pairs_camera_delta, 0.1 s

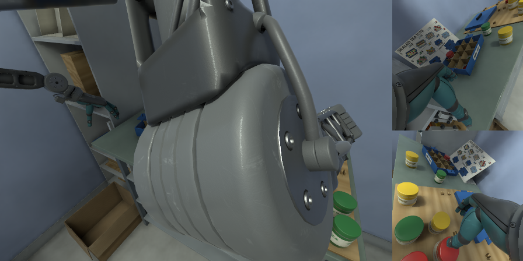R 242 95 557, 5 81 59, -28 -55 78, 71, tips 15 4 125, 24 90 126, 6 90 125, -10 40 66. L -418 -46 807, 4 81 59, -86 33 -38, 96, tips 15 12 123, 21 -106 124, 4 -106 125, -13 -107 122. Base. Camera 532, -5 -81 -59

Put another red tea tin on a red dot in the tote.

R: position x=+25 y=+18 z=-21 rotation rx=+0.1 ry=+0.4 rz=+0.4 grip=+1 thumb thumb_x=+0 thumb_y=+0 thumb_z=+0 index index_x=+0 index_y=+0 index_z=+0 middle middle_x=+0 middle_y=+0 middle_z=+0 ring ring_x=+0 ring_y=+0 ring_z=+0 | L: position x=+0 y=+0 z=+0 | base forward=+0 left=+0 turn_left=+0.0
